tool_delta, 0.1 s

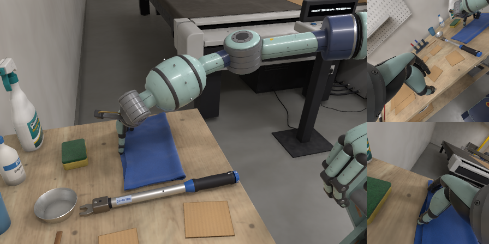R -190 533 721, -23 97 6, -11 -9 99, 86, tips 15 -3 125, 21 98 126, 4 97 125, -13 98 121. L 246 319 311, 1 100 0, 100 -1 8, 38, tips 15 -20 124, 21 -73 125, 4 -74 125, -13 -74 122. Camera 555, 0 55 83, 100 1 0

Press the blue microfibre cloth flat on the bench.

R500500500500500500490t500509501i500495501m500497500r500495500 L500500500500500500501t500500500m500501500r500500500
